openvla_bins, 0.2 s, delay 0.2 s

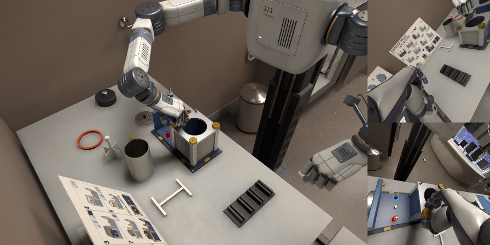R -35 2 908, 3 70 72, 100 -9 4, 28, tips 15 25 124, 24 68 125, 6 67 125, -10 40 66, -21 39 59. L 335 143 657, 4 70 72, 97 -20 15, 20, tips 17 -23 106, 17 -72 108, 6 -44 74, -10 -40 66, -22 -39 59. Base. Camera 1678, -3 -70 -71

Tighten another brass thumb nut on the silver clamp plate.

128 128 128 130 180 182 44 128 129 128 128 127 128 128 125 128 128 128 128 128 128 128 128 128 128 128 128 128 53 128 128 128 128 128 128 128 128 128 128 128 128 128 128 128 128 128 128
